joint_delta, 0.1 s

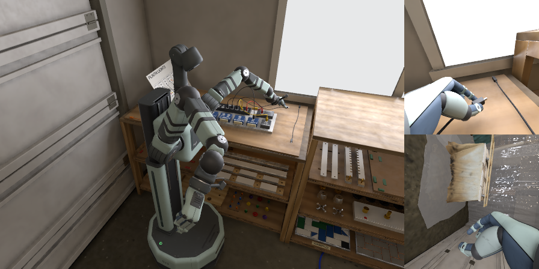R joints 158 -6 -35 99 41 -38 -17, 354 -530 347, -55 -32 -77, 51 -86 0, 11, tips 13 22 104, 13 56 105, 6 37 62, -8 34 55. L joints 147 63 -24 75 24 19 42, 396 774 67, 59 26 -76, 35 -93 -5, 1, tips 14 -30 104, 13 -50 106, 6 -37 53, -9 -36 47. Torso joints 661. Base. Camera 641 -902 996, -39 71 -58, 89 46 -3

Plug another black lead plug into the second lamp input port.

R500500500500500500500499t500500500i500500500m500500500r500500500 L558464431554502501485499t501491497i501509497m500500500r500500500 B500500500
